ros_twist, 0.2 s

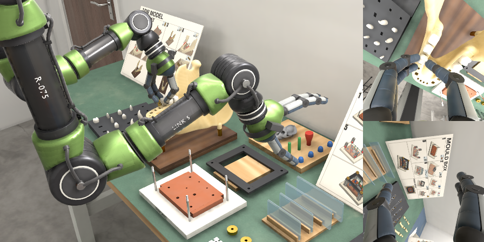R 586 -334 261, 86 -18 -48, 49 -1 87, 126, tips 0 -75 146, 12 74 147, -12 74 147. L 544 194 163, -1 9 -100, 43 -90 -8, 11, tips 0 12 145, 12 -15 146, -12 -18 146. Base. Camera -93 -938 809, 45 74 -49, 82 -57 -10

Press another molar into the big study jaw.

right_twist: {linear: {x: 0.000, y: 0.000, z: 0.000}, angular: {x: 0.00, y: 0.00, z: 0.00}}
right_gripper: {position: 0.126}
right_thumb: {thumb_x: 0.000, thumb_y: 0.000, thumb_z: 0.000}
right_index: {index_x: 0.000, index_y: 0.000, index_z: 0.000}
right_middle: {middle_x: 0.000, middle_y: 0.000, middle_z: 0.000}
left_twist: {linear: {x: -0.002, y: 0.000, z: -0.017}, angular: {x: 0.00, y: 0.00, z: 0.00}}
left_gripper: {position: 0.000}
left_thumb: {thumb_x: 0.000, thumb_y: 0.000, thumb_z: 0.000}
left_index: {index_x: 0.000, index_y: 0.000, index_z: 0.000}
left_middle: {middle_x: 0.000, middle_y: 0.000, middle_z: 0.000}
cmd_vel: {linear: {x: 0.000, y: 0.000}, angular: {z: 0.00}}
